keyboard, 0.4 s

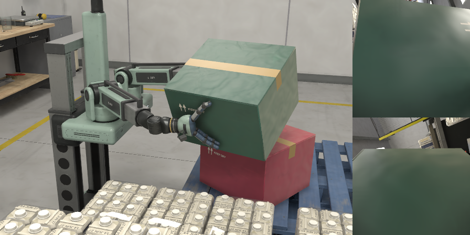R 153 574 1470, 95 -11 -29, 20 94 28, 126, tips 0 -100 127, 12 102 129, -12 103 128. L 379 507 1756, 26 -5 -97, -31 -95 -3, 126, tips 0 101 126, 12 -102 129, -12 -102 128. Camera 1627, 0 35 94, 100 0 0

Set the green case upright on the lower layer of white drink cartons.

R> a74 s57 e4 thumb 0 -1 0 L> a60 s69 e3
